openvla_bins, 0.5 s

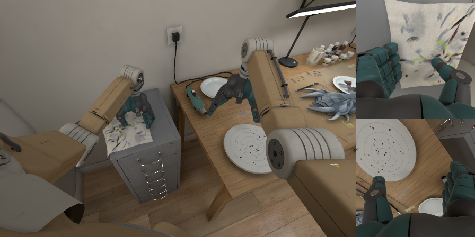R 237 -32 710, 0 66 75, -91 -31 28, 156, tips 0 -96 181, 43 93 184, 14 93 184, -14 93 184, -43 93 184. L -216 10 859, -13 69 72, -93 17 -33, 81, tips 0 55 180, 43 -52 183, 14 -52 183, -14 -52 183, -43 -52 183. Camera 678, 0 -66 -75

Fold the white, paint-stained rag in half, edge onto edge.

128 128 128 128 128 128 255 128 128 128 128 128 128 128 128 128 128 128 128 128 128 128 131 128 129 128 128 128 138 128 128 128 128 128 128 128 128 128 128 127 129 128 127 129
